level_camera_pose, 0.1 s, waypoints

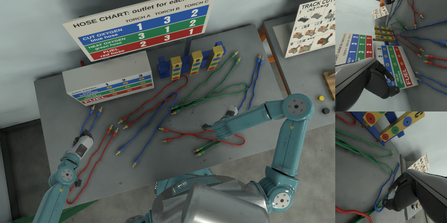R 311 1172 189, 33 93 -15, 37 2 93, 14, tips 15 27 124, 15 67 125, 6 43 74. L -349 1017 91, -44 77 47, -73 0 -69, 9, tips 15 -29 125, 15 -63 126, 6 -44 75. Base. Camera 1274, 0 98 19, 100 0 0
R578793297533593485537502593014t500500500i500500500m500500500 L413754273456577547427500431009t500500500i500500500m500500500 B500500500

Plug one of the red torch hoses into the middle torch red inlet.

R580794313519598496523499597006t501511497i502489497m500500498 L413754273455576546428501430009m500500499 B500501500
